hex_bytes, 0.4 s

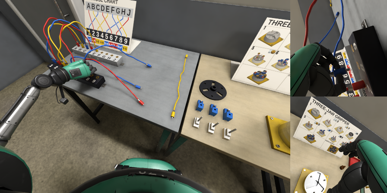R 519 51 127, 0 100 1, 58 -1 82, 96, tips 15 -12 123, 21 106 124, 4 106 125, -13 107 122, -28 104 102. L -303 390 460, -14 43 89, -98 5 -17, 3, tips 17 -33 107, 18 -56 110, 6 -46 62, -10 -43 55, -22 -42 50. Base. Head 5 48. Camera 473, -1 82 57, 100 1 0

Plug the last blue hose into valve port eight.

8008008008008008000008008008008008008008008008008008008008008008008847F683D8137DA7E2FFF8007FC7FC80080B7FF8008008008008008007FC80080E800800800800800
